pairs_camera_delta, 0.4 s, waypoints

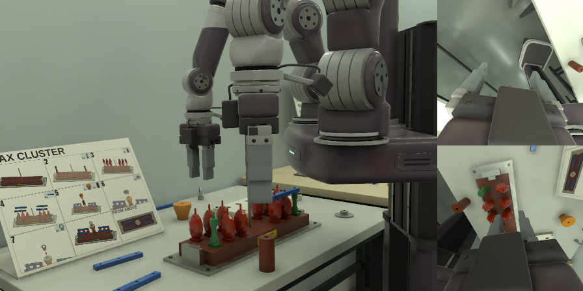R -42 68 1129, 4 99 14, -75 -6 66, 36. L 53 52 619, 2 99 13, 3 -13 99, 94. Base. Camera 1222, -3 -99 -12

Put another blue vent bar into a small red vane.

R: position x=-79 y=+59 z=-116 rotation rx=-0.7 ry=-2.4 rz=+0.3 | L: position x=+0 y=+0 z=+0 rotation rx=+0.1 ry=+0.0 rz=+0.0 | base forward=+0 left=+0 turn_left=+0.0
